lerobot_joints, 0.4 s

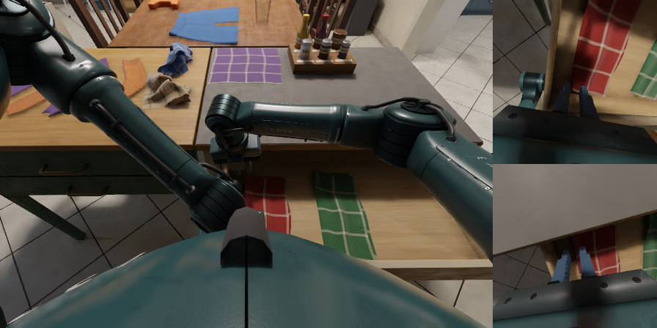R joints 73 6 -92 82 -116 91 -103, 461 8 700, 13 -16 -98, -2 -99 16, 18. L joints 101 8 -128 128 62 -52 129, 271 8 700, 12 -15 -98, -2 -99 15, 18. Torso joints 259. Base. Head 0 52. Camera 104 0 1180, 62 0 -79, 0 -100 0
{"right_j1.pos": 72.7, "right_j2.pos": 6.4, "right_j3.pos": -91.9, "right_j4.pos": 81.6, "right_j5.pos": -115.7, "right_j6.pos": 90.9, "right_j7.pos": -102.9, "right_grip.pos": 16, "left_j1.pos": 100.9, "left_j2.pos": 7.9, "left_j3.pos": -127.9, "left_j4.pos": 128.2, "left_j5.pos": 61.6, "left_j6.pos": -51.9, "left_j7.pos": 128.6, "left_grip.pos": 16, "t1.pos": 259.4, "forward.pos": 0.0, "left.pos": 0.0, "turn_left.pos": 0.0, "pan.pos": 0.0, "tilt.pos": 52.0}

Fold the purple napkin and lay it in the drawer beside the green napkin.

{"right_j1.pos": 75.6, "right_j2.pos": 9.8, "right_j3.pos": -86.8, "right_j4.pos": 84.6, "right_j5.pos": -109.4, "right_j6.pos": 92.8, "right_j7.pos": -105.1, "right_grip.pos": 16, "left_j1.pos": 108.1, "left_j2.pos": 7.3, "left_j3.pos": -122.3, "left_j4.pos": 127.3, "left_j5.pos": 80.0, "left_j6.pos": -53.7, "left_j7.pos": 119.4, "left_grip.pos": 16, "t1.pos": 257.6, "forward.pos": 0.0, "left.pos": 0.0, "turn_left.pos": 0.0, "pan.pos": 0.1, "tilt.pos": 52.0}
